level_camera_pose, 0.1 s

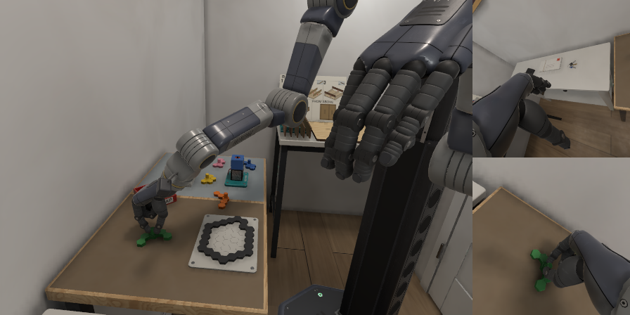R -187 416 535, 1 100 -1, -97 1 22, 0, tips 15 37 124, 16 59 125, 7 43 71, -10 40 63, -21 39 57. L 141 95 256, 0 100 0, 85 0 53, 96, tips 15 12 123, 21 -106 124, 4 -106 125, -13 -107 122, -28 -104 102. Base. Camera 443, 1 39 92, 100 -3 0
R453604384501600499403501522000t500500500i500500500m500500500r500500500l500500500 L535524314500600500585500553096t500500500i500500500m500500500r500500500l500500500 B500500500

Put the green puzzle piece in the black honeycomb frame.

R453603384t501512496i501488496m500500498r500500499l501501499
